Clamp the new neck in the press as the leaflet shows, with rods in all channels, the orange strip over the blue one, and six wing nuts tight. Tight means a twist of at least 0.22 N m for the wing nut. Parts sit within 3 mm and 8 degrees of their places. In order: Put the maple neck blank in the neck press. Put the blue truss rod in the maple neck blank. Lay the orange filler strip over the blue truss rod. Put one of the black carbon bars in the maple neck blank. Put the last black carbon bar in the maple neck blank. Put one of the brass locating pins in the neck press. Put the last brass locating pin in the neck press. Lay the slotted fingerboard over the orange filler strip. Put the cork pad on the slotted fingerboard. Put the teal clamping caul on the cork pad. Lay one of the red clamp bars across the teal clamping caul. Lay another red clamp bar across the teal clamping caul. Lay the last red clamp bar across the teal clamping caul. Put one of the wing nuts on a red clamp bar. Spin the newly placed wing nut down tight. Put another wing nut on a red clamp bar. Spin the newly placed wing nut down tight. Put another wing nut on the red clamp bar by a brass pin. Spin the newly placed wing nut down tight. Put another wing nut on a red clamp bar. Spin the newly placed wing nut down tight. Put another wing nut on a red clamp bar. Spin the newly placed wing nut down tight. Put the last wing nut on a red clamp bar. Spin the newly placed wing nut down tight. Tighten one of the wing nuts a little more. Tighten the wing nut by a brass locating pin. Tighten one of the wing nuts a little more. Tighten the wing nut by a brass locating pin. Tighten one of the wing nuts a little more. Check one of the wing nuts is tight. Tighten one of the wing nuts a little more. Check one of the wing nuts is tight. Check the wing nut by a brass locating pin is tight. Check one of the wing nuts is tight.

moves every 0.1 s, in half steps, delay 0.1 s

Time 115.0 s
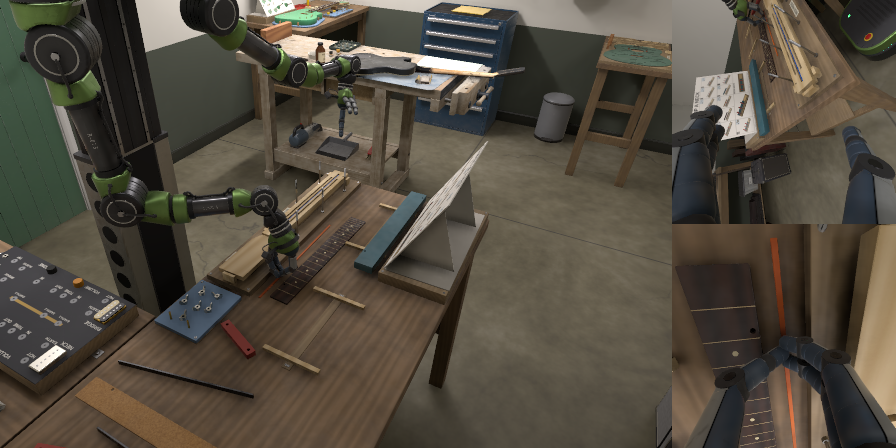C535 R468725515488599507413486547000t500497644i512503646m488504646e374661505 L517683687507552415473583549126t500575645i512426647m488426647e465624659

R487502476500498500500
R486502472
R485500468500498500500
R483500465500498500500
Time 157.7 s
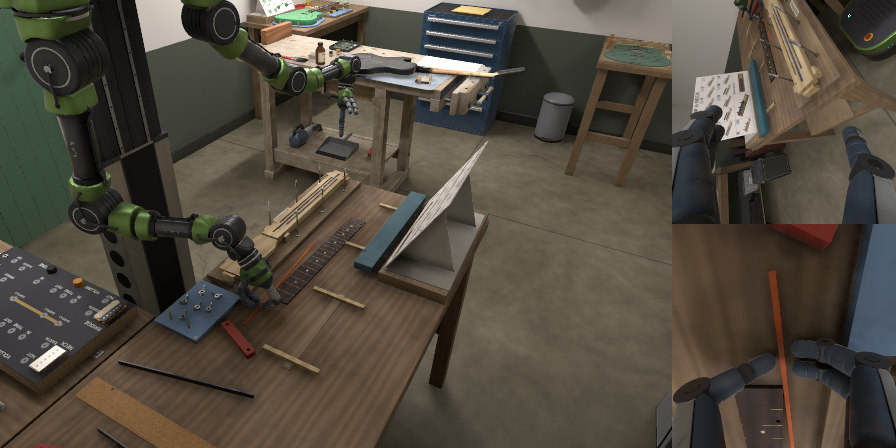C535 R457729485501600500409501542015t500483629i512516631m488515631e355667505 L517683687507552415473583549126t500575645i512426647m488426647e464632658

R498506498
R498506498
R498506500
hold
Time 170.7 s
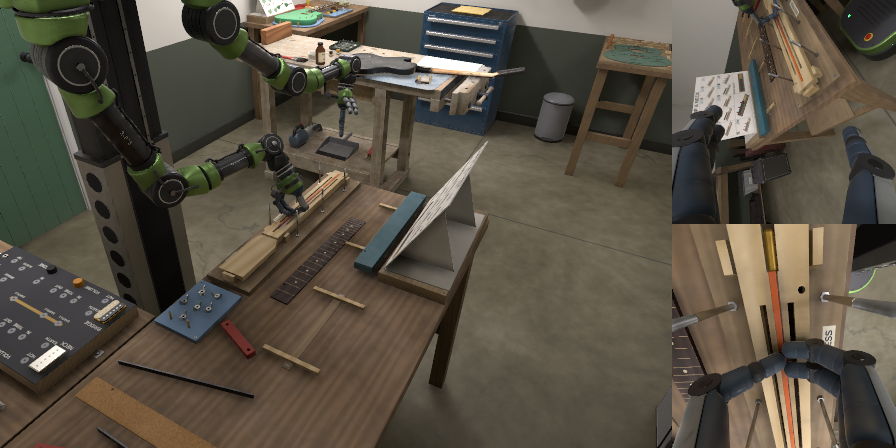C535 R471717577501600500412501548000t500493629i512507630m488507631e391661527 L517683687507552415473583549126t500575645i512426647m488426647e464632658

hold
hold
R498500500
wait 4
Rt500502499i500499499m500499499
Rt500501500i500499500m500499500
Rt500498500i500502500m500502500
Rt500497500i500503500m500503500
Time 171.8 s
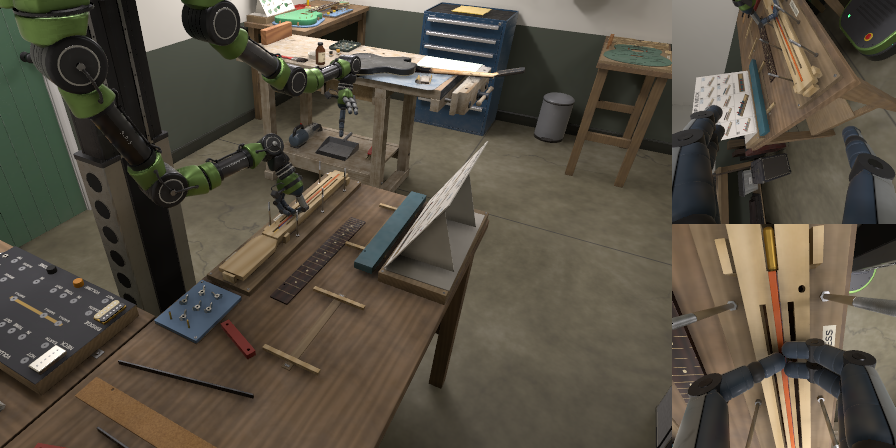C535 R471717577501600500412501548000t500493629i512507631m488507631e391661527 L517683687507552415473583549126t500575645i512426647m488426647e464632658

Rt500495500i500505500m500505500
Rt500495500i500505500m500505500
hold
Rt500498501
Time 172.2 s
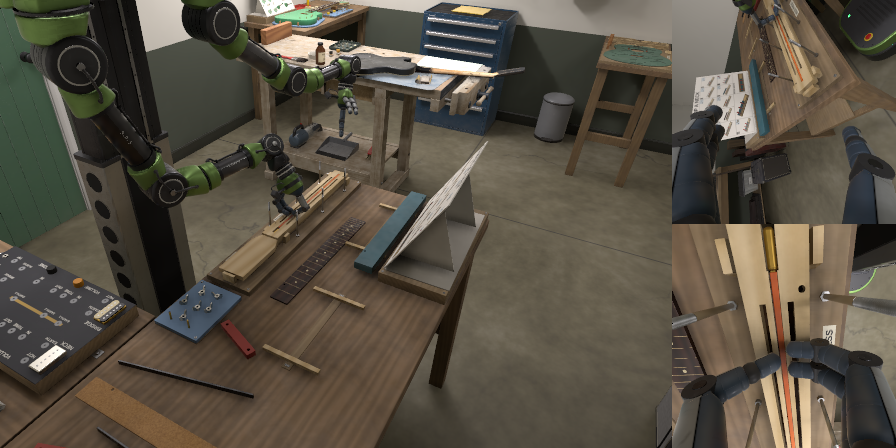C535 R471717577501600500412501548007t500488629i512511630m488511631e391661527 L517683687507552415473583549126t500575645i512426647m488426647e464632658

hold
hold
R496480499t500497500i500503500m500503500
R494460499
R495432497t500497500i500503500m500503500
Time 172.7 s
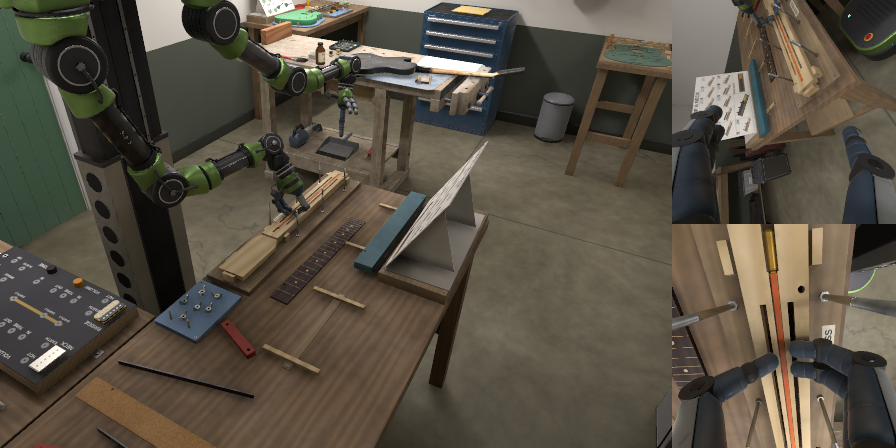C535 R471716577501600500412501548011t500485630i512514630m488514631e391661527 L517683687507552415473583549126t500575645i512426647m488426647e464632658

R495410493500500502500
R497394477
R496392456499502504500
R489414424500510502500
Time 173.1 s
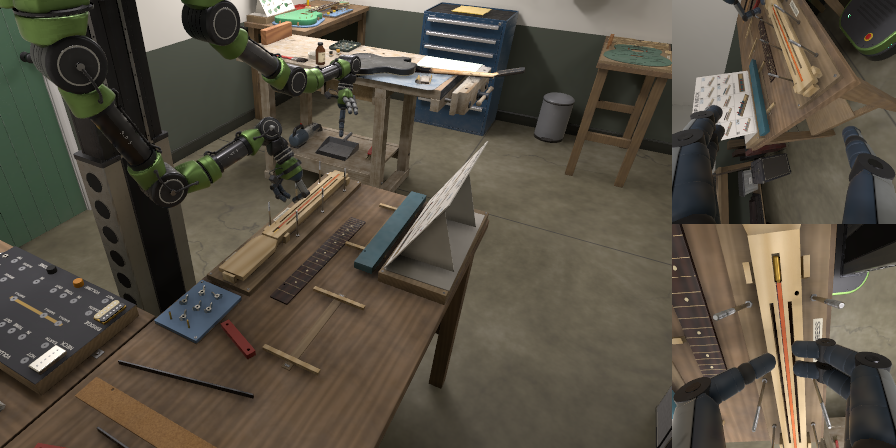C535 R471701575501600500412501548016t500483630i512516631m488516631e391661527 L517683687507552415473583549126t500575645i512426647m488426647e464632658

R480442399500522502500
R473468383500528502500
R466484377500530502500
R463490377498528500500
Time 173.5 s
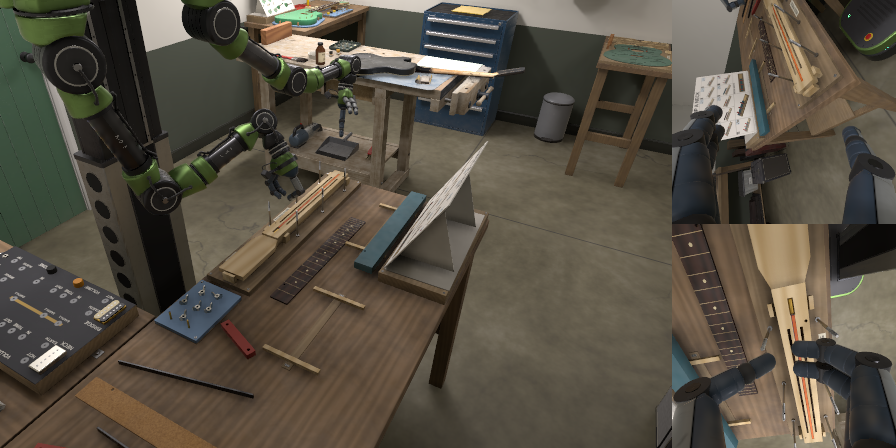C535 R468691559500600500418500558016t500483630i512516631m488516631e389663521 L517683687507552415473583549126t500575645i512426647m488426647e464632658

R460492378498526500500
R460492380498524500500
R458494380498524502500
R456496379498524502500
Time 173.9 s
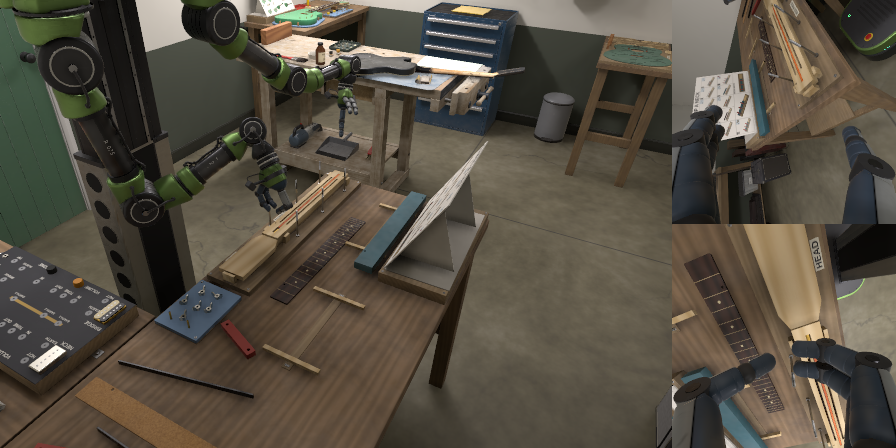C535 R462690538500600500428500569016t500483630i512516631m488516631e381666512 L517683687507552415473583549126t500575645i512426647m488426647e464632658

R451496380500524500500
R450496380500522500500
R450496380498522500500
R448498379498524500500
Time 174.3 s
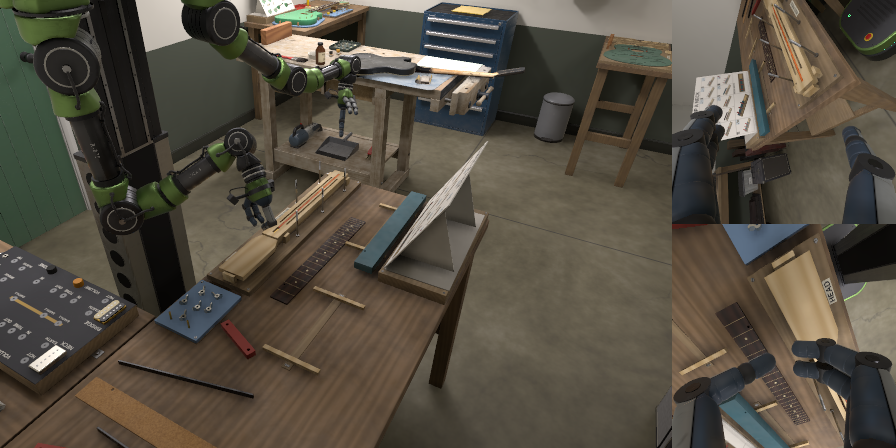C535 R455689518500600501438499578016t500483630i512516631m488516631e370667505 L517683687507552415473583549126t500575645i512426647m488426647e464632658

R448498379498526500500
R447502381498530502500
R447504381498536502500
R447508381498538500500
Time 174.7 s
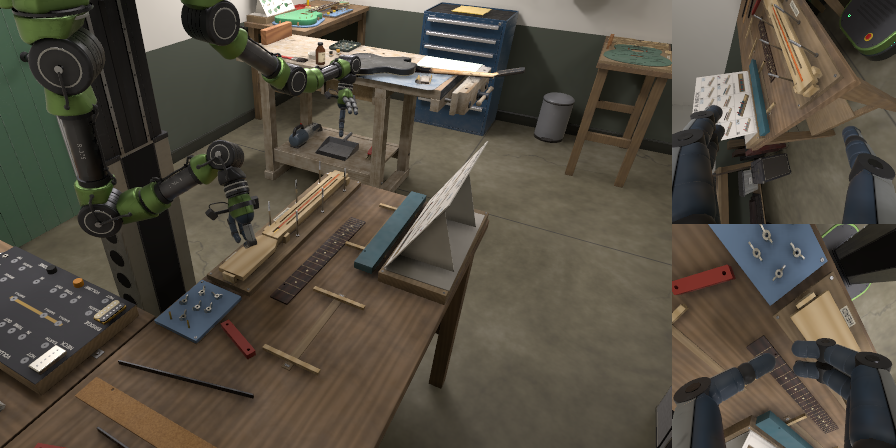C535 R447689498500600501451499587016t500483630i512516631m488516631e360667502 L517683687507552415473583549126t500575645i512426647m488426647e464632658

R447510381498540500500
R445514381498538500500
R445516383498538500500
R445520383498538502500
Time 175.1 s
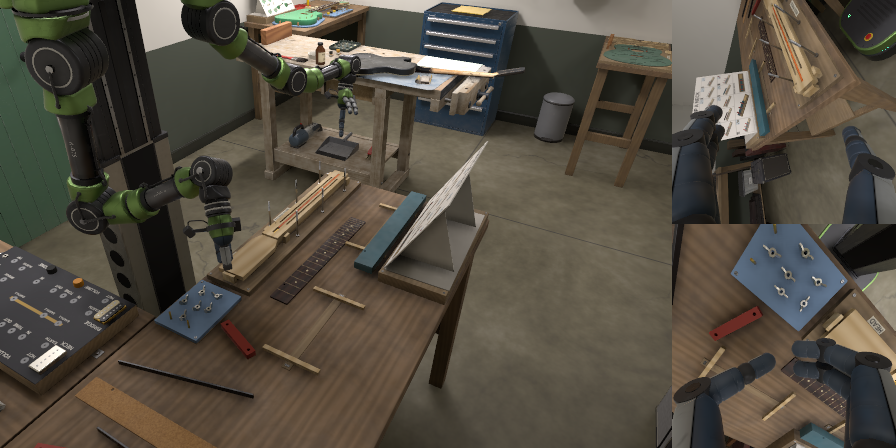C535 R438691478500600501472499596016t500483630i512516631m488516631e354667505 L517683687507552415473583549126t500575645i512426647m488426647e464632658

R447522383498540502500
R447526381498540502500
R450530380498540500500
R448534379498538500500
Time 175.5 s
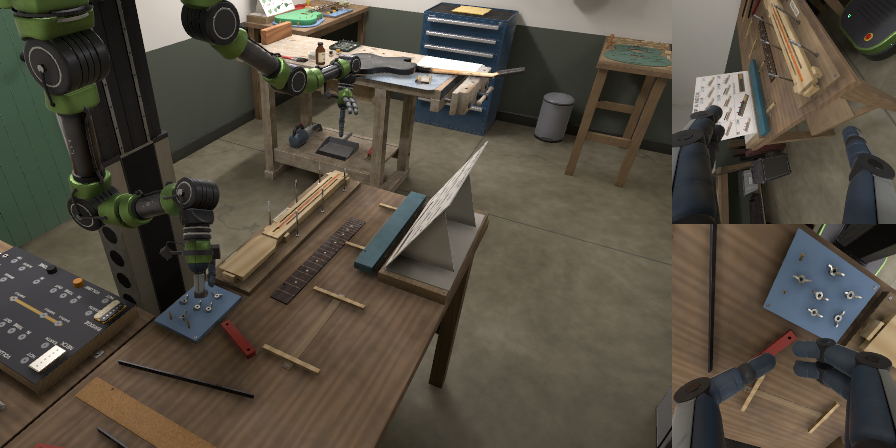C535 R430695459499600501494499600016t500483630i512516631m488516631e354667508 L517683687507552415473583549126t500575645i512426647m488426647e464632659

R447538383498538500500
R447536389498536502500
R451534399498534502500
R460526415498528502500
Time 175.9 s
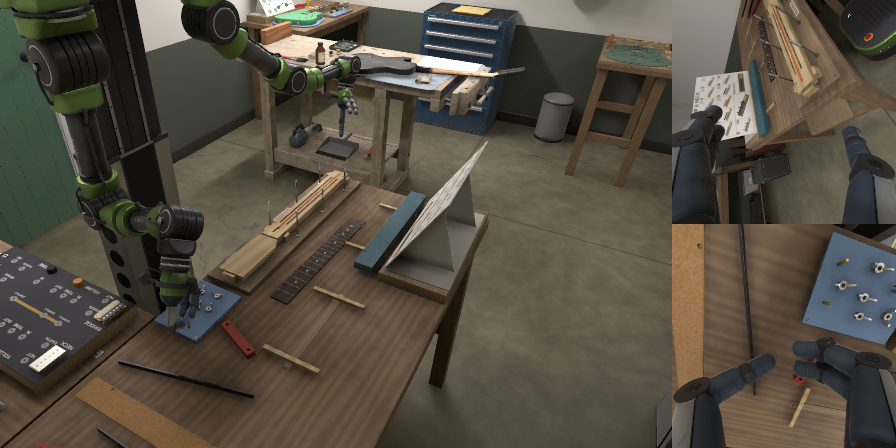C535 R421701440500600501516499599016t500483630i512516631m488516631e358667509 L517683687507552415473583549126t500575645i512426647m488426647e464632659

R468522435498522500500
R478512460
R488506481
hold
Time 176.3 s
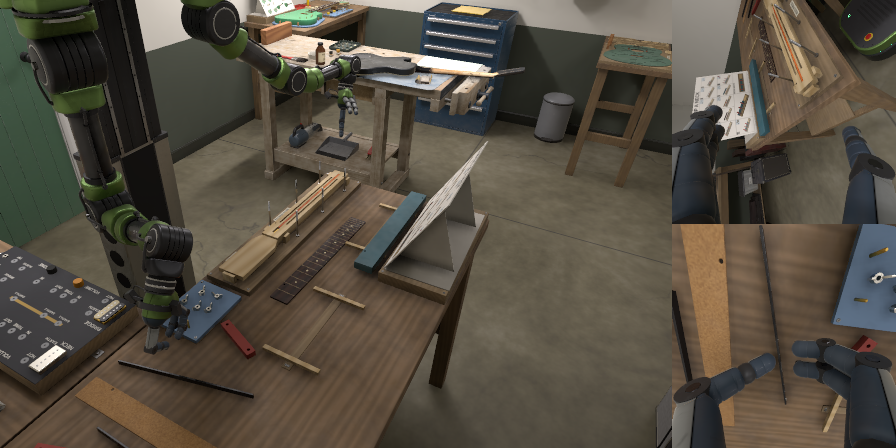C535 R416704429500600501527499596016t500483630i512516631m488516631e363667507 L517683687507552415473583549126t500575645i512426647m488426647e464632659

hold
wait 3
R498502498
hold
hold
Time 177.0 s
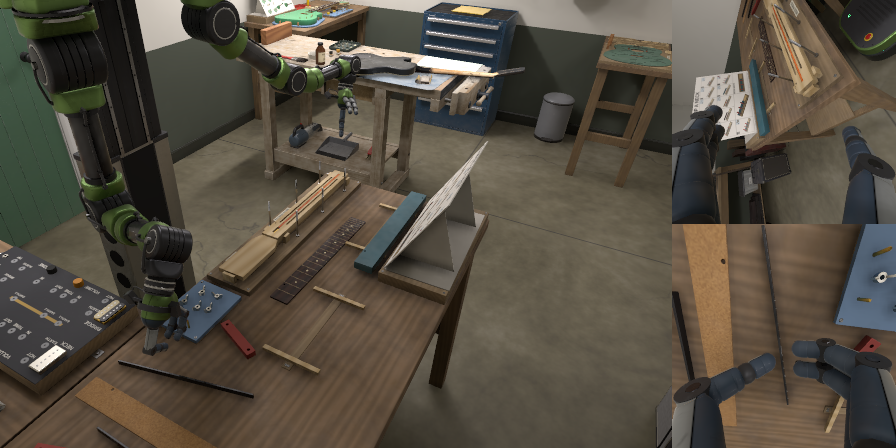C535 R416704429500600500527500596016t500483630i512516631m488516631e363667506 L517683687507552415473583549126t500575645i512426647m488426647e464632659

hold
R495508497
R491516496
R485528494498500500500
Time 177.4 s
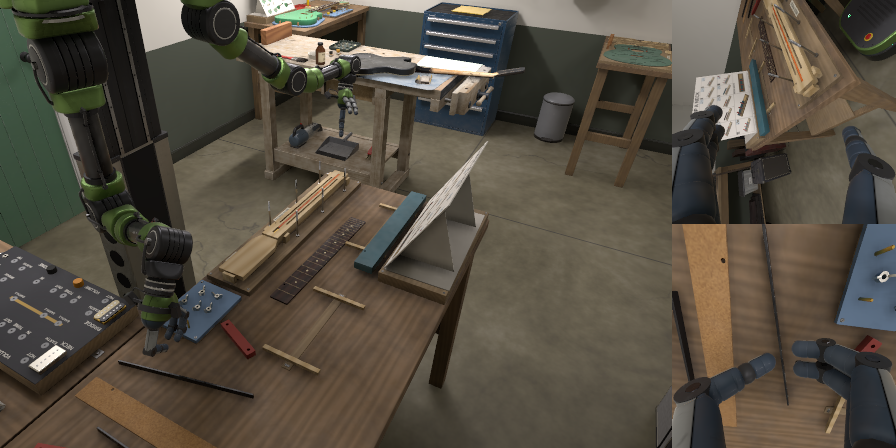C535 R416705429500600500527500596016t500483630i512516631m488516631e363667506 L517683687507552415473583549126t500575645i512426647m488426647e464632659

R481540492
R481550492498500502500
R484558490
R487562493498498502500
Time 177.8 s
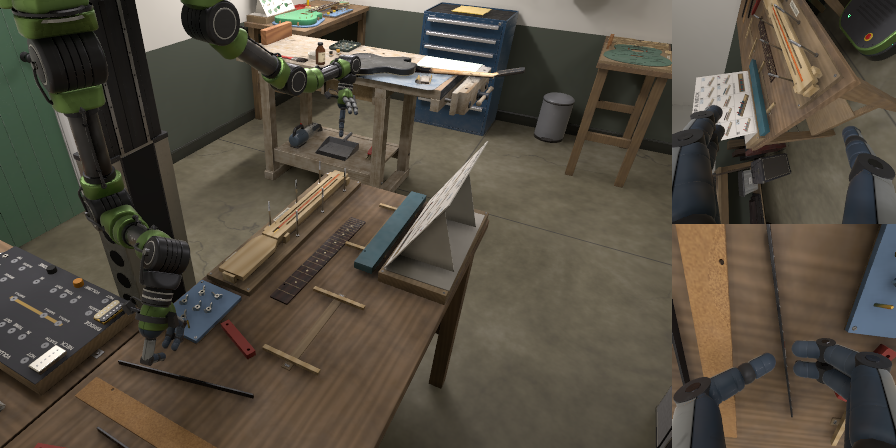C535 R414712428499600499527501596016t500483630i512516631m488516631e362667508 L517683687507552415473583549126t500575645i512426647m488426647e464632659

R491564494
R495560497
R496554499
R498544500
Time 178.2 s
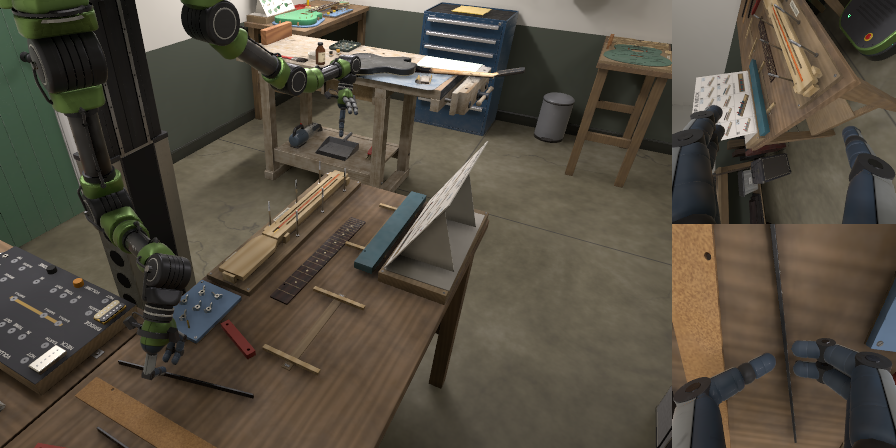C535 R413722427499600499526502596016t500483630i512516631m488516631e361667509 L517683687507552415473583549126t500575645i512426647m488426647e464632659

R498536502
hold
hold
R496504499
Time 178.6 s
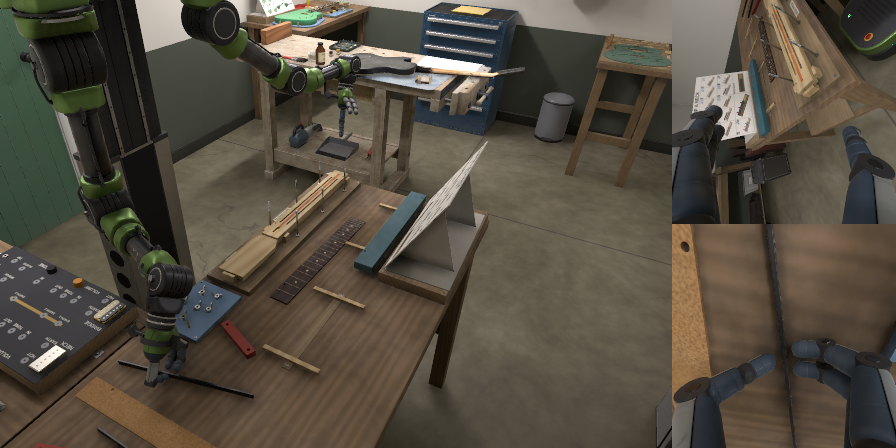C535 R413728427499600498526502596016t500483630i512516631m488516631e361667509 L517683687507552415473583549126t500575645i512426647m488426647e464632659

hold
hold
hold
R498502500
R498506500
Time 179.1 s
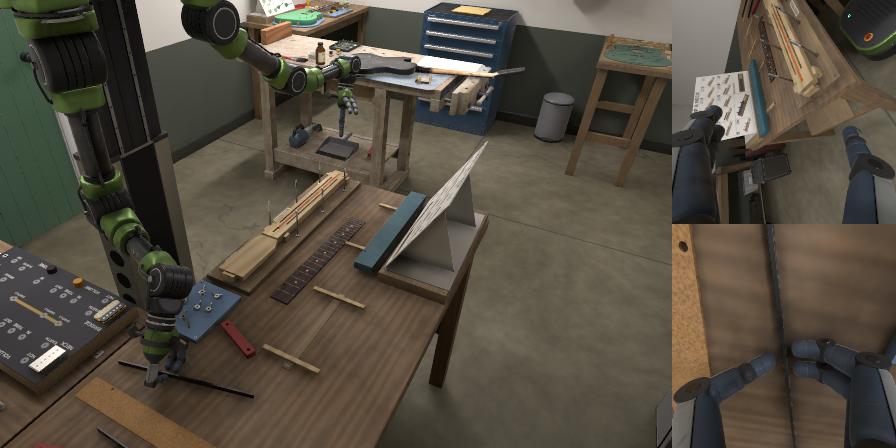C535 R413728427499600498526502596016t500483630i512516631m488516631e361667509 L517683687507552415473583549126t500575645i512426647m488426647e464632659

R498510500
hold
R498506500
R498504500
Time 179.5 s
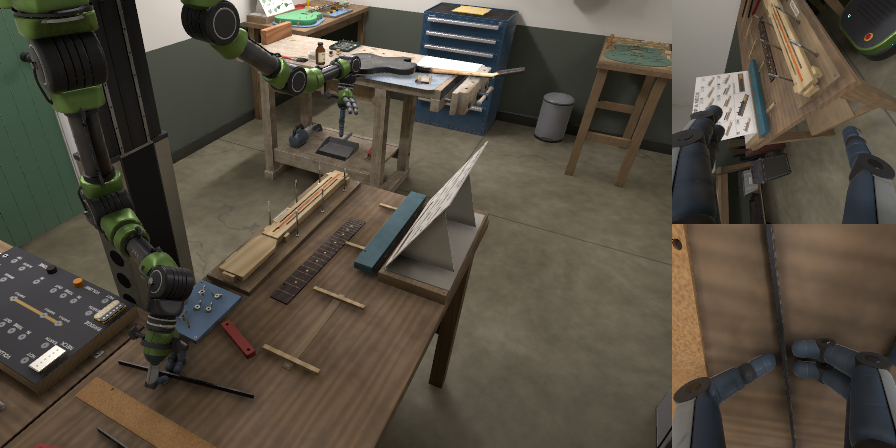C535 R413730427499600498526502596016t500483630i512516631m488516631e361667509 L517683687507552415473583549126t500575645i512426647m488426647e464632659

R498504500
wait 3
Rt500504500i500495500m500495500
hold
Rt500504500i500495500m500495500
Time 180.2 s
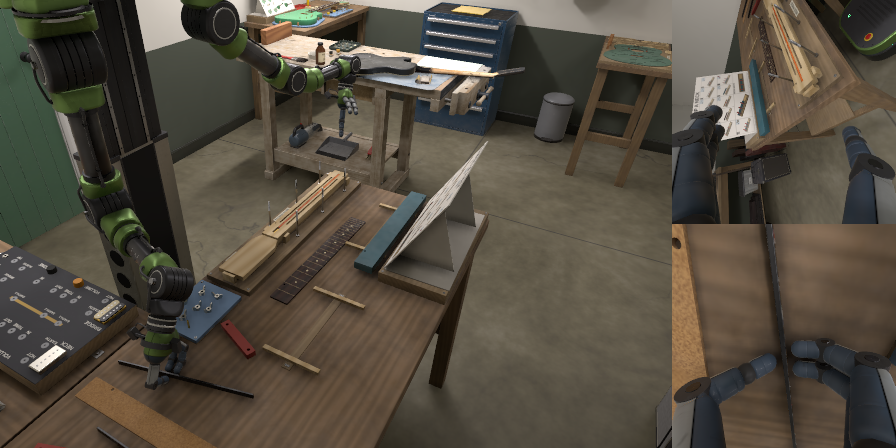C535 R413730427499600498526502596012t500485629i512514631m488514631e361667509 L517683687507552415473583549126t500575645i512426647m488426647e464632659

Rt500504501i500495500m500495500
Rt500504501i500495500m500495500
Rt500504501i500495500m500495500
Rt500499501i500495500m500495500
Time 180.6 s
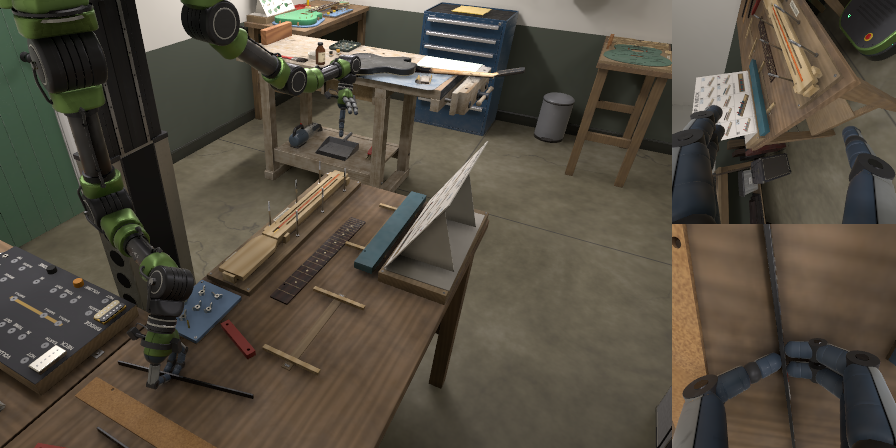C535 R413730427499600498526502596002t500490629i512509631m488509631e361667509 L517683687507552415473583549126t500575645i512426647m488426647e464632659

Rt500501499i500499499m500499499
Rt500503498i500498498m500498498
R498502500t500505497i500498497m500498497
hold
